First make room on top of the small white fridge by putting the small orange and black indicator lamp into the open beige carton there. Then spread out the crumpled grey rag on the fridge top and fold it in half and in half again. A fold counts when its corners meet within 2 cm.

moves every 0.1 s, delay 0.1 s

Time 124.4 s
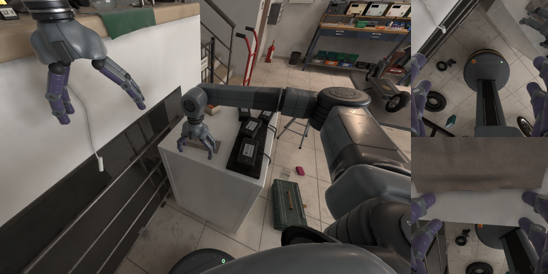C545 R487638371499600498595500469124t522428675i522571676m478572676r478428676e588560340 L433555337500600500594500535151t522588676i522412676m478412676r478588676e388489240 E480545

R500491498501500500500
hold
R499500500
hold
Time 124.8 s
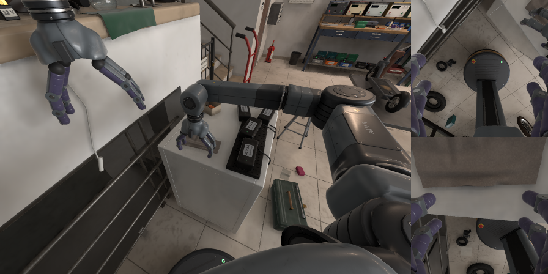C545 R487635370499600500595501469125t522428675i522572676m478572676r478428676e589558340 L433555337500600500594500535151t522588676i522412676m478412676r478588676e388489241 E480545

hold
hold
R503497502t500509500i500492500m500491500r500508500
R506494503t500513500i500488500m500487500r500512500
R509491505i500488500m500487500r500512500
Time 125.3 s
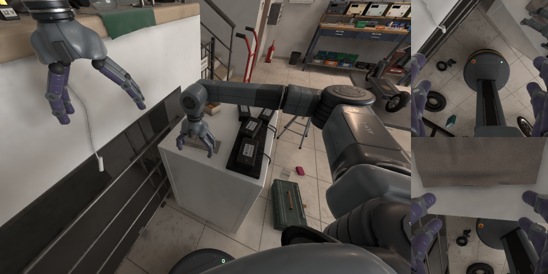C545 R487634371499600500595501469121t522430675i522570676m478570676r478430676e589558340 L433555337500600500594500535151t522588676i522412676m478412676r478588676e388489241 E480545

R511489507t500506500i500488500m500487500r500512500
R513489508t500503500i500488500m500487500r500512500
R513491507t500504500i500488500m500488500r500512500
R513492507500500499500t500507500i500488500m500488500r500512500
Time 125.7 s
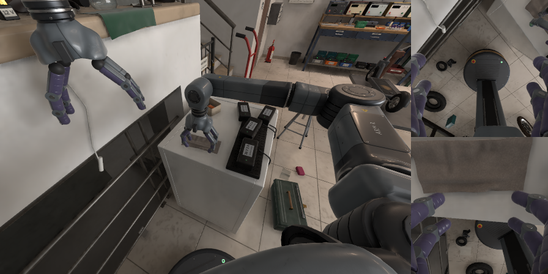C545 R492630373499600500595501469093t522441675i522554676m478553676r478445676e592557338 L433555337500600500594500535151t522588676i522412676m478412676r478588676e388489241 E480545

R513494507t500509500i500488500m500488500r500512500
R513496507t500509500i500488500m500488500r500512500
R514497507t500512500i500488500m500488500r500512500
R513497506t500512500i500488500m500488500r500512500
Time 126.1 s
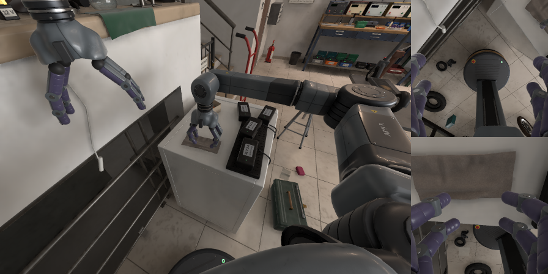C545 R498627377500600500595500469069t522451675i522540676m478538676r478460676e596556336 L433555337500600500594500535151t522588676i522412676m478412676r478588676e388489241 E480545

R513499506t500512500i500489500m500495500r500511500
R514501506t500511500i500495500m500495500r500505500
R515503505t500511500i500497500m500497500r500504500
R514505505t500502500i500494499m500494499r500506499
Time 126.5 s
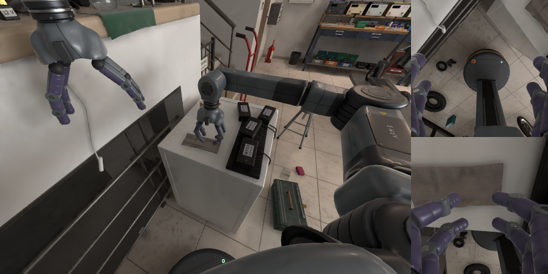C545 R504627380500600500595500469041t522466676i522527676m478529676r478473676e600556334 L433555337500600500594500535151t522588676i522412676m478412676r478588676e388489241 E480545

R512507504t500510496i500479493m500479493r500521493
R510506504t500501500i500497499m500498500r500503499
R507505503t500511498i500489496m500488497r500512496
Rt500499503i500511504m500511504r500489504
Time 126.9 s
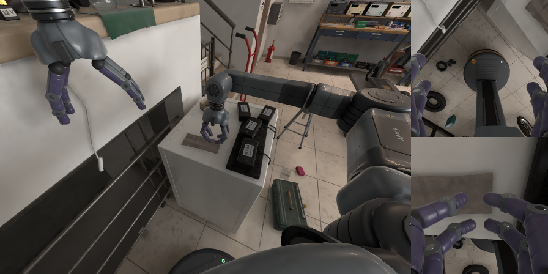C545 R510630382500600500595500469019t522476673i522514672m478515672r478486672e603557332 L433555337500600500594500535151t522588676i522412676m478412676r478588676e388489241 E480545

R501500500t500498502
Rr500489503
hold
Ri500502500m500501500
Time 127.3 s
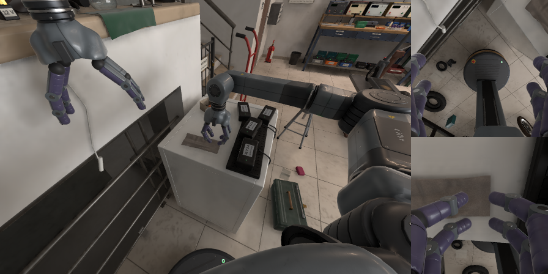C545 R511630382500600500595500469030t522475676i522524676m478524676r478476676e603557331 L433555337500600500594500535151t522588676i522412676m478412676r478588676e388489241 E480545

hold
hold
R499503500
R499506500
R500508500500499499500
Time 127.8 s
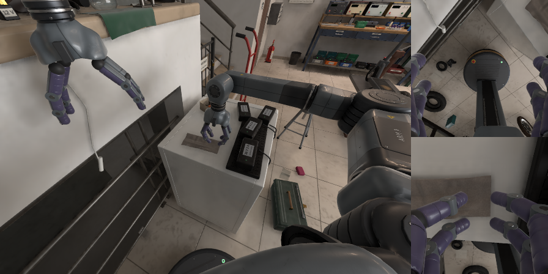C545 R510631382500600500595500469032t522474676i522526676m478525676r478475676e603557331 L433555337500600500594500535151t522588676i522412676m478412676r478588676e388489241 E480545

R500509500
R500510500e500500500
R500510501
R500510501
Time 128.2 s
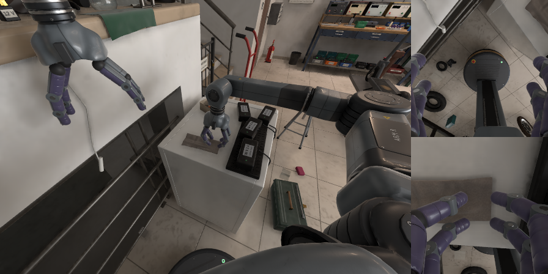C545 R510636382501600500595499470032t522474676i522526676m478525676r478475676e603559332 L433556337500600500594500535151t522588676i522412676m478412676r478588676e388489241 E480545

R500509500
R500507500
R500505500
R500503500
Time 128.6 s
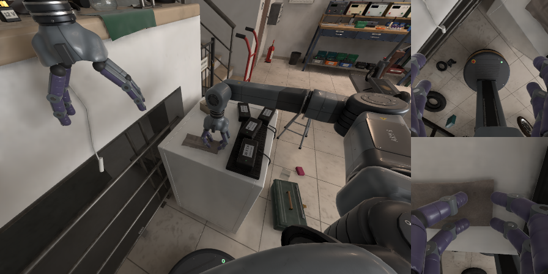C545 R510640382501600500595499470032t522474676i522526676m478525676r478475676e602560332 L433556337500600500594500535151t522588676i522412676m478412676r478588676e388489241 E480545

hold
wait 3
R500501499
R500503499
R500504499
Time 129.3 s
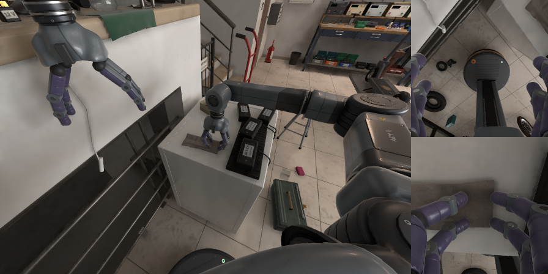C545 R510640382500600500595499470032t522474676i522526676m478525676r478475676e602560332 L433556337500600500594500535151t522588676i522412676m478412676r478588676e387489241 E480545

R500505500
R500505500501500501500
R500504500
R500500500500500500500
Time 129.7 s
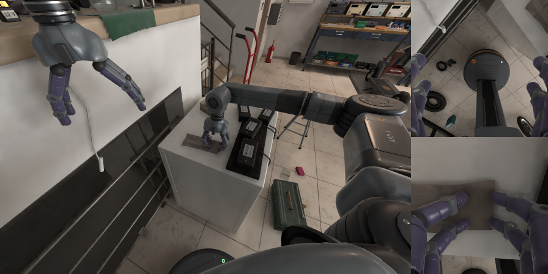C545 R510643382500600500595500470032t522474676i522526676m478525676r478475676e602561332 L433556337500600500594500535151t522588676i522412676m478412676r478588676e388489241 E480545

hold
hold
R500500500
hold
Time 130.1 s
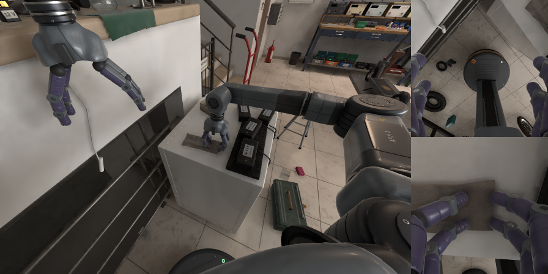C545 R510643382500600500595500470032t522474676i522526676m478525676r478475676e602561332 L433556337500600500594500535151t522588676i522412676m478412676r478588676e388489241 E480545

hold
hold
R500501500
R500502500
R500503500
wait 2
Rt500505500i500495500m500495500r500504501
Rr500504500
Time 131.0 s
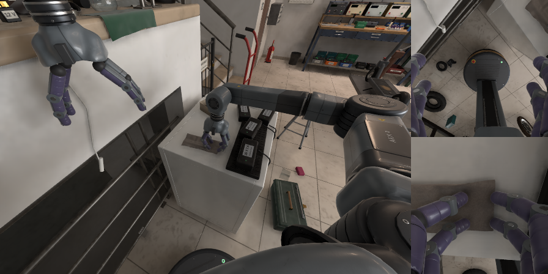C545 R510643382500600500595500470031t522475676i522525676m478525676r478475676e602561332 L433556337500600500594500535151t522588676i522412676m478412676r478588676e387489241 E480545

Rt500505500i500495500m500495500r500505500
R501504500t500505500i500495500m500495500r500505500
Rt500505500i500495500m500495500
Rt500505500i500495500m500495500r500504500
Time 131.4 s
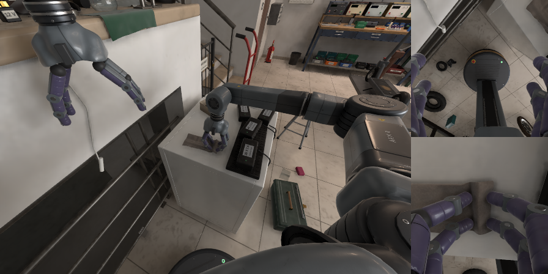C545 R510643382499600500595501470018t522482676i522519676m478519676r478481675e602561332 L433556337500600500594500535151t522588676i522412676m478412676r478588676e388489241 E480545

R501503499t500505500i500495500m500495500r500504500
Rt500505500i500495500m500495500r500504500
R501504500t500505500i500495500m500495500r500504501
Rt500504500i500495500m500495500r500504501
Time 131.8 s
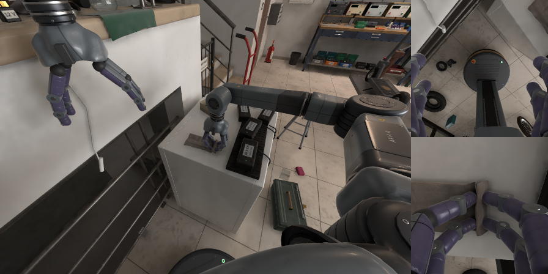C545 R510643382500600501595501470005t522488676i522513676m478513676r478486675e602561332 L433556337500600500594500535151t522588676i522412676m478412676r478588676e388489241 E480545

R501503500t500504500i500495500m500495500r500504500
Rt500505500i500494500m500495500r500504500
Rt500505500i500493499m500494499r500505500
Rt500500499i500497499m500493499
